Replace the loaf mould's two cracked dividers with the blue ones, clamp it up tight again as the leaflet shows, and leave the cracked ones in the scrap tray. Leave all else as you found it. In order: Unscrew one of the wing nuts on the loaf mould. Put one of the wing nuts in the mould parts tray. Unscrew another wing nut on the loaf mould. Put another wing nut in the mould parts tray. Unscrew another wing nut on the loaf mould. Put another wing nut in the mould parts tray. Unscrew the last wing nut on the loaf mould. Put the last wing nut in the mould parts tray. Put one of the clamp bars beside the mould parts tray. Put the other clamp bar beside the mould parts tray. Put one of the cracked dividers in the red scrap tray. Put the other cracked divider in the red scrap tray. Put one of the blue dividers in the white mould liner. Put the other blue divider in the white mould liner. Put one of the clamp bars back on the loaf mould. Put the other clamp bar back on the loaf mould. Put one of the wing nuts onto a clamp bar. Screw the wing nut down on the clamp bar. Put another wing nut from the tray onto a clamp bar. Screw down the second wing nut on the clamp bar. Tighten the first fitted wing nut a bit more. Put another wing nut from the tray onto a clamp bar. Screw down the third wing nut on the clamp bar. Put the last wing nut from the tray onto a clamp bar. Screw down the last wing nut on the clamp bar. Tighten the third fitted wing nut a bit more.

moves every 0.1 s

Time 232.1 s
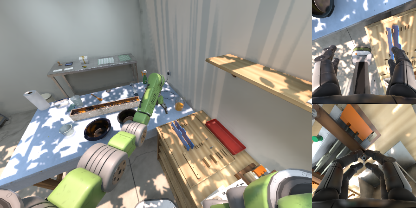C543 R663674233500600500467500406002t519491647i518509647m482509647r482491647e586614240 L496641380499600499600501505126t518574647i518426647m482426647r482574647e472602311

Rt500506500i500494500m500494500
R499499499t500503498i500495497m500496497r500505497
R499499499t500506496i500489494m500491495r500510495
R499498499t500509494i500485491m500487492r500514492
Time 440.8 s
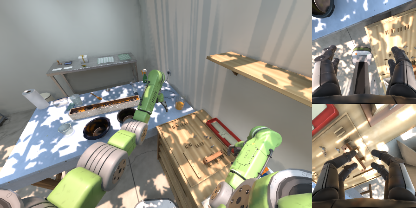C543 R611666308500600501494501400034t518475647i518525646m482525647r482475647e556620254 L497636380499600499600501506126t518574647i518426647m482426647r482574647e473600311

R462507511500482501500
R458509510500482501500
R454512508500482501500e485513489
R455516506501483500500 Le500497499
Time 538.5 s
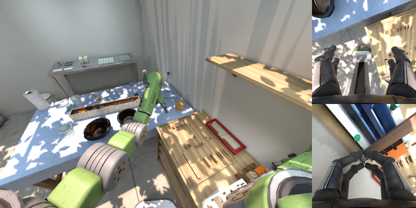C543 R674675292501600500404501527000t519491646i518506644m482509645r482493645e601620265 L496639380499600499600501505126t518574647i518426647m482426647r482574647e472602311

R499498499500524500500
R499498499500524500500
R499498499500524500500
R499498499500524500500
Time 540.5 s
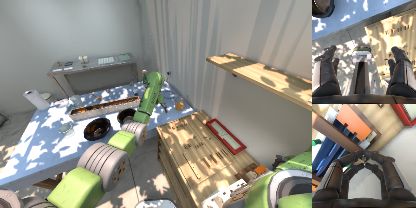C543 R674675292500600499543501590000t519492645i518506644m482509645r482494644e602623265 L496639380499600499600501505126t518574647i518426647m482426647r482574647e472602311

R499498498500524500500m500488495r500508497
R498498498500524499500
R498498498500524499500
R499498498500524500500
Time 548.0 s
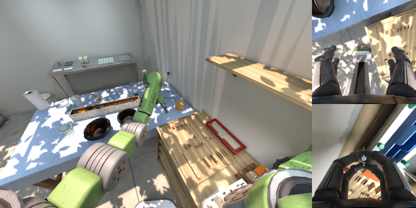C543 R674675293500600501448501415000t518492646i518507645m482507644r482492646e601617265 L496639380499600499600501505126t518574647i518426647m482426647r482574647e472602311

Rt500501499i500497498m500496498r500506497
Rt500500499i500498499m500498499r500504498
Rt499500500i500499500m500499500r500503499
Rt500501500i500499500m500499500r500501500
Rt500500501i500499500m500500499r500499500
Rt500499500i500501500m500501500
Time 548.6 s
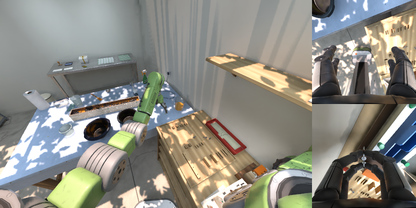C543 R674675293500600501448501414002t518491646i518509646m482508645r482491646e601617265 L496639380499600499600501505126t518574647i518426647m482426647r482574647e472602311

Rt500498500i500502500m500502500r500498500
Rt500497500i500503500m500503500r500498500
Rt500494500i500506500m500506500r500494500
Rt500489500i500511500m500512501r500489500
Ri500510501m500510502
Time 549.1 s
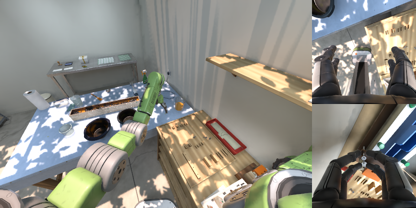C543 R674675293500600501448501414014t518484646i518514646m482514645r482485646e601617264 L496639380499600499600501505126t518574647i518426647m482426647r482574647e472602311

Rr500493501
Rm500503501
Rt500499500
Ri500501500m500501500
R499496499m500501500
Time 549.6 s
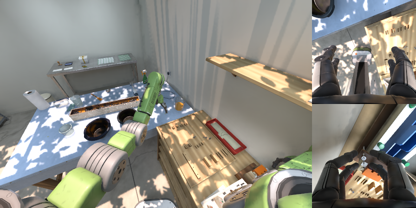C543 R674675293500600501448501414027t518478646i518521647m482521647r482478647e602617265 L496639380499600499600501505126t518574647i518426647m482426647r482574647e472602311

R499493499
R499489498
R498486498
R495482498
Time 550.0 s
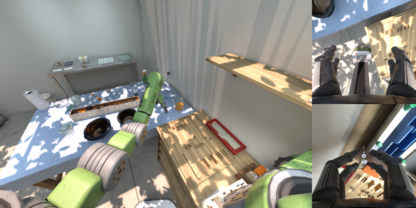C543 R674670292500600501448501414028t518478646i518522647m482522647r482478647e602616264 L496639380499600499600501505126t518574647i518426647m482426647r482574647e472602311

R492480498500498500500
R485486504500494500500
R478494512500490500500
R471500524499487501500
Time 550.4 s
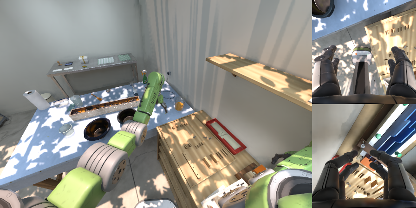C543 R667666296501600501457502410028t518478646i518522647m482522647r482478647e597616265 L496639380499600499600501505126t518574647i518426647m482426647r482574647e472602311

R466500534499486501500
R464500539500486501500
R465500539501487500500
R467501536500487500500
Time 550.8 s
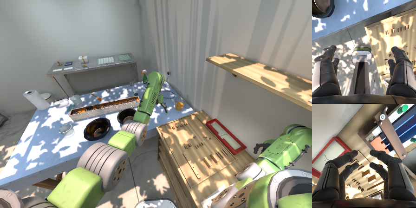C543 R653666312500600501476501403028t518478646i518522647m482522647r482478647e590618270 L496639380499600499600501505126t518574647i518426647m482426647r482574647e472602311

R468502533500486500500
R470504531500486501500
R470506531501487501500
R471508532501487500500
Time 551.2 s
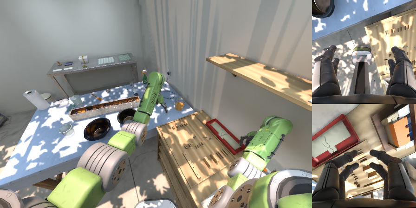C543 R641669326500600501495501400028t518478646i518522647m482522647r482478647e584620275 L496639380499600499600501505126t518574647i518426647m482426647r482574647e473602311

R470510532501486500500
R471511532500486500500
R472511532500486500500
R472512531501487500500
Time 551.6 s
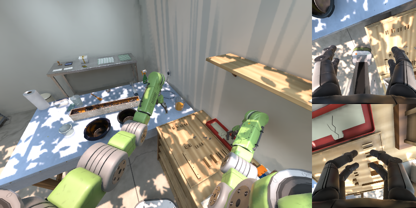C543 R629674340499600500516500401028t518478646i518522647m482522647r482478647e579621281 L496639380499600499600501505126t518574647i518426647m482426647r482574647e473602311

R473512532501488500500
R472514534501489500500
R470516537501490500500
R471520535501491500500
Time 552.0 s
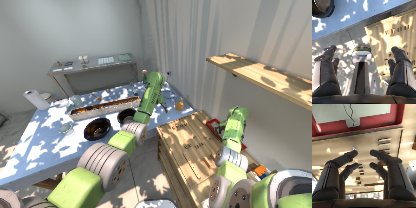C543 R617681355499600500531500405028t518478646i518522647m482522647r482478647e576621289 L496639380499600500600501505126t518574647i518426647m482426647r482574647e473602311

R475523530501492500500
R484527519501493500500
R492530508501495499500
R497529501
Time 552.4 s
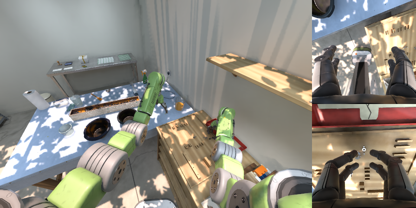C543 R612693362499600499540500408028t518478646i518522647m482522647r482478647e574621294 L497639380499600499600501505126t518574647i518426647m482426647r482574647e473602310

R499524498
R499514497
hold
R499499499501500500500
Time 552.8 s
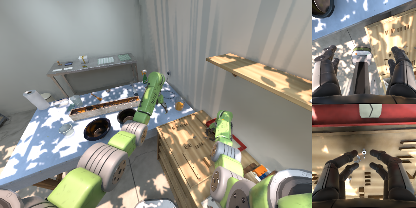C543 R612698362500600500539500408028t518478646i518522647m482522647r482478647e574623295 L497639380499600499600501505126t518574647i518426647m482426647r482574647e473602310

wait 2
R499499498
hold
R500499498
hold
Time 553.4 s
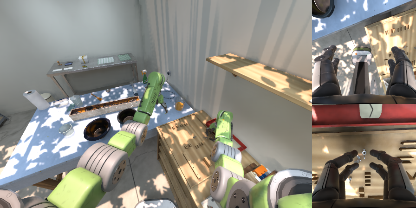C543 R612699362500600501539501408028t518478646i518522647m482522647r482478647e574623295 L497639380499600499600501505126t518574647i518426647m482426647r482574647e473602310

hold
R499498498
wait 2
R499502499t500504500i500495500m500495500r500505500e501505502 Le501503502
R500505499500499500500
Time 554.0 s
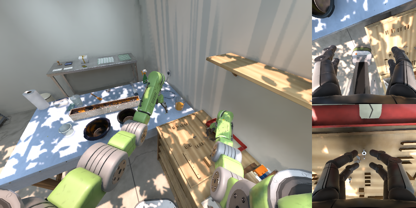C543 R612698362499600500540501408024t518480646i518520647m482520647r482480647e574622295 L497637380499600500600501505126t518574647i518426647m482426647r482574647e473600311

R501506499t500504500i500495500m500495500r500506500
R502503501t500504500i500495500m500495500r500506500
R500507499500499500500t500504500i500495500m500495500
R499507498t500504500
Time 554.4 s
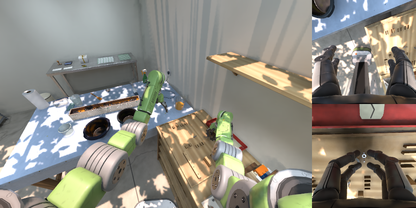C543 R613700363499600500541500409013t518485646i518514647m482514647r482486647e575622296 L497637380499600499600501505126t518574647i518426647m482426647r482574647e473601311

R499506498t500502499i500496498m500496498r500505498
R499506498t500506498i500491496m500491496r500510496
R499504499t500501500i500498499m500498499r500502499
R499502498t500503499i500496499m500495499r500504499
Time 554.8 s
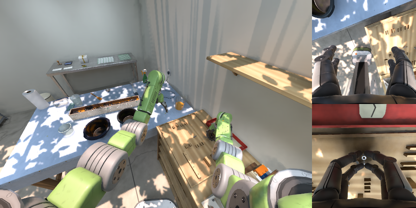C543 R613703363499600500541501409004t518489645i518508644m482509645r482492645e576622296 L497637380499600499600501505126t518574647i518426647m482426647r482574647e473601311

R499500498t500504499i500493498m500493498r500507498
Rt500499501i500504502m500504502r500496502
R499499499r500494502
Rt500497502i500507503m500506503r500493502
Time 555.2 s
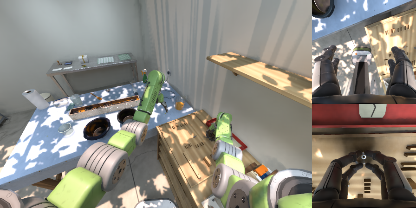C543 R613703363499600500541501409007t518488646i518511646m482512646r482489646e576622296 L497637380499600499600501505126t518574647i518426647m482426647r482574647e473601311

Ri500503501m500503501r500496501
Rt500499500m500501500
hold
Rm500499500
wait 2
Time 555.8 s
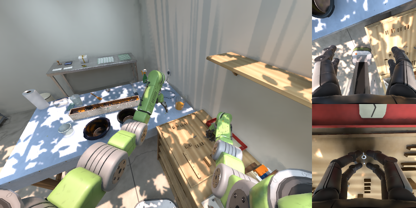C543 R613703363499600500541501409010t518487646i518513647m482513647r482488646e576622296 L497637380499600499600501505126t518574647i518426647m482426647r482574647e473601311

R500499499500498500500
R501499500500497500500
R501499500500497500500
R501499500
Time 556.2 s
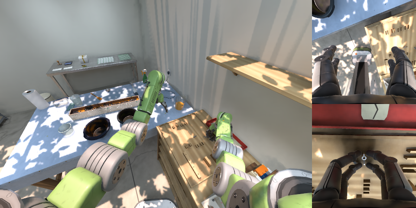C543 R614704363499600500544500410010t518487646i518513647m482512647r482487647e576621297 L497637380499600499600501505126t518574647i518426647m482426647r482574647e473601311

R500498499501499499500
Rr500501500
R498499498500499500500
hold
